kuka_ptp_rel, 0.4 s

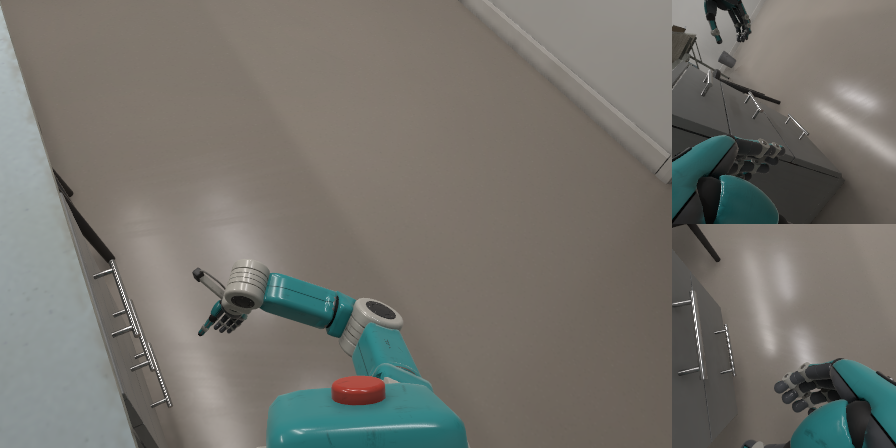R joints 34 51 -3 99 51 -89 119, 422 -288 43, 45 58 -68, -5 -74 -67, 36, tips 10 8 82, 14 54 83, 3 54 83, -8 54 80, -19 56 72. L joints 23 14 -53 129 4 -83 12, 272 -40 -11, 0 0 -100, -70 72 0, 63, tips 10 8 81, 14 -69 82, 3 -70 83, -8 -70 80, -19 -69 68. Torso joints 11. Camera 160 76 906, 11 -60 -79, -95 -29 8

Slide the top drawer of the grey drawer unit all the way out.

R: PTP_REL {A1 10.71, A2 -9.57, A3 -4.95, A4 -5.79, A5 -16.83, A6 -3.50, A7 24.34}
R: GRIP(35.7)
L: PTP_REL {A1 -0.02, A2 -0.02, A3 -0.04, A4 0.03, A5 -0.07, A6 -0.03, A7 0.01}
